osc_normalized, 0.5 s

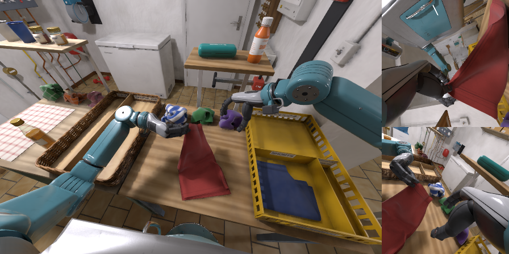R 479 -83 240, -8 18 -98, 79 61 5, 71, tips 15 4 125, 21 89 126, 4 90 125. L 455 78 200, 46 -86 -22, 79 51 -33, 0, tips 18 -45 122, 22 -58 127, 4 -49 122. Base. Head 9 49. Camera 145 12 561, 65 10 -75, 15 -99 0

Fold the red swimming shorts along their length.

[-0.071, 0.076, 0.125, -0.022, 0.069, -0.126, -0.51, 0.000, 0.000, 0.000, 0.000, 0.000, 0.000, 0.000, 0.006, 0.000, -0.063, 0.009, 0.042, -0.028, -0.185, -0.042, 1.00, 0.000, 0.000, 0.000, 0.000, 0.000, 0.000, 0.000, 0.000, 0.000, 0.000, 0.000, 0.000, 0.000, 0.000]
